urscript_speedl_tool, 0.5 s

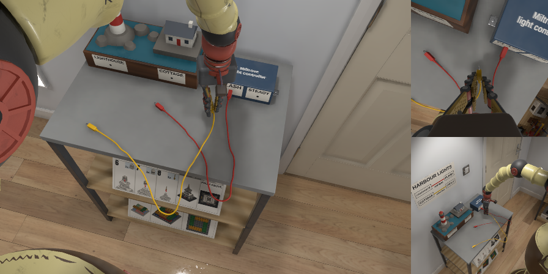R 44 722 543, -1 100 0, 99 1 15, 11. Base. Camera 789, 3 85 52, 100 -3 0

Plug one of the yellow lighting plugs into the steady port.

speedl(in_tool([-0.008, 0.219, 0.029, 0.00, -0.01, 0.69]), a=5)
rq_move(255)
set_base([0.000, 0.000, 0.000])
